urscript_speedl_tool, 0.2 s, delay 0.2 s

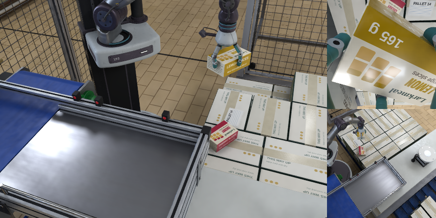R 198 621 968, 0 100 0, 79 0 62, 91, tips 0 -45 124, 50 29 124, -47 27 124. Camera 1480, -3 66 75, 100 4 0

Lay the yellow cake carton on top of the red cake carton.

speedl(in_tool([0.002, 0.002, 0.111, 0.00, 0.00, 0.00]), a=5)
rq_move(92)
set_thumb([0.000, 0.000, 0.000])
set_index([0.000, 0.000, 0.000])
set_middle([0.000, 0.000, 0.000])
